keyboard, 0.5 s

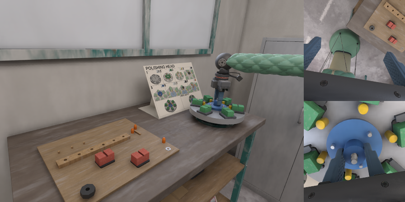R 361 296 865, 0 100 0, 6 0 -100, 33. L -282 -131 251, 0 100 0, 46 0 89, 110. Camera 401, 1 33 94, 100 -4 0

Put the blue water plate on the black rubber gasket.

R> a1 w1 z15
